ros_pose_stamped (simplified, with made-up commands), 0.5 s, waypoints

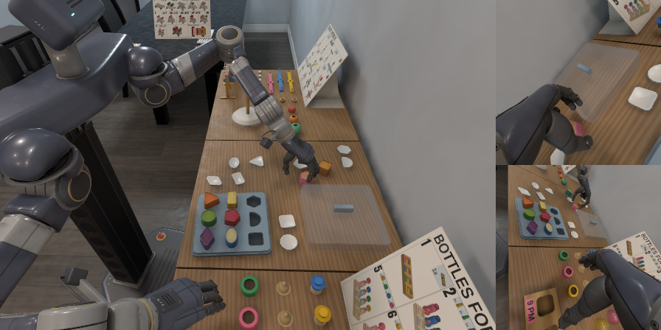R 400 -360 213, 0 0 -100, 50 86 0, 96, tips 15 -12 123, 21 106 124, 4 106 125, -13 107 122, -28 104 102. L 566 162 98, 0 0 -100, -99 16 0, 57, tips 15 -11 125, 24 -83 126, 6 -84 125, -10 -40 66, -22 -39 59. Camera 564 -514 759, -17 71 -68, 97 22 -2
right_pose: {position: {x: 0.4001, y: -0.3604, z: 0.2127}, orientation: {x: 0.261, y: 0.965, z: -0.001, w: 0.001}}
right_gripper: {position: 0.0960}
right_thumb: {thumb_x: 0.0150, thumb_y: -0.0120, thumb_z: 0.1231}
right_index: {index_x: 0.0211, index_y: 0.1056, index_z: 0.1242}
right_middle: {middle_x: 0.0040, middle_y: 0.1062, middle_z: 0.1253}
right_ring: {ring_x: -0.0125, ring_y: 0.1067, ring_z: 0.1216}
right_little: {little_x: -0.0281, little_y: 0.1044, little_z: 0.1022}
left_pose: {position: {x: 0.5660, y: 0.1624, z: 0.0984}, orientation: {x: 0.650, y: -0.760, z: 0.001, w: 0.003}}
left_gripper: {position: 0.0575}
left_thumb: {thumb_x: 0.0150, thumb_y: -0.0109, thumb_z: 0.1245}
left_index: {index_x: 0.0242, index_y: -0.0832, index_z: 0.1255}
left_middle: {middle_x: 0.0060, middle_y: -0.0835, middle_z: 0.1251}
left_ring: {ring_x: -0.0102, ring_y: -0.0399, ring_z: 0.0662}
left_little: {little_x: -0.0215, little_y: -0.0394, little_z: 0.0594}

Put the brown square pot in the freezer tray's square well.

right_pose: {position: {x: 0.4001, y: -0.3603, z: 0.2126}, orientation: {x: 0.261, y: 0.965, z: -0.001, w: 0.001}}
left_pose: {position: {x: 0.6568, y: 0.2874, z: 0.0831}, orientation: {x: 0.565, y: -0.825, z: 0.002, w: 0.000}}
left_thumb: {thumb_x: 0.0151, thumb_y: -0.0106, thumb_z: 0.1245}
left_index: {index_x: 0.0242, index_y: -0.0834, index_z: 0.1255}
left_middle: {middle_x: 0.0068, middle_y: -0.0833, middle_z: 0.1258}
left_ring: {ring_x: -0.0102, ring_y: -0.0398, ring_z: 0.0662}
left_little: {little_x: -0.0214, little_y: -0.0392, little_z: 0.0589}
